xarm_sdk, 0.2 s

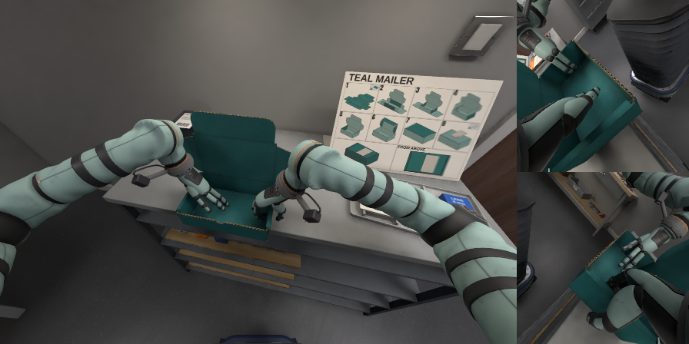R 439 -32 868, -3 -16 -99, 21 97 -16, 26, tips 13 20 104, 18 59 105, 4 58 105. L 493 179 865, 6 36 -93, 12 93 36, 25, tips 47 -87 63, 22 -121 81, 4 -129 85. Base. Head 0 31. Camera 209 0 1269, 70 0 -71, 0 -100 0
right.set_servo_cartesian([439.3, -32.0, 867.8, -170.9, 0.2, 168.0])
right.set_gripper_position(273)
right.move_thumb(13.1, 20.0, 103.9)
right.move_index(17.7, 58.8, 105.1)
right.move_middle(3.6, 58.2, 104.7)
left.set_servo_cartesian([492.8, 178.6, 864.6, 158.9, 0.6, 172.4])
left.set_gripper_position(265)
left.move_thumb(47.0, -87.0, 62.5)
left.move_index(22.2, -120.6, 81.0)
left.move_middle(3.6, -128.9, 85.4)
base.move(0.0, 0.0, 0.0)
head.move(-0.1, 31.4)

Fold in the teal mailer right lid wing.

right.set_servo_cartesian([440.3, -32.9, 867.3, -170.9, 0.1, 168.0])
right.set_gripper_position(281)
right.move_thumb(13.2, 19.7, 104.0)
right.move_index(18.1, 59.1, 104.9)
right.move_middle(3.6, 58.0, 104.7)
left.set_servo_cartesian([493.0, 181.7, 857.0, 155.9, 0.1, 172.2])
left.set_gripper_position(108)
left.move_index(22.0, -120.4, 81.0)
left.move_middle(4.8, -115.9, 97.5)
base.move(-0.2, 0.0, 0.0)
head.move(-0.2, 31.4)
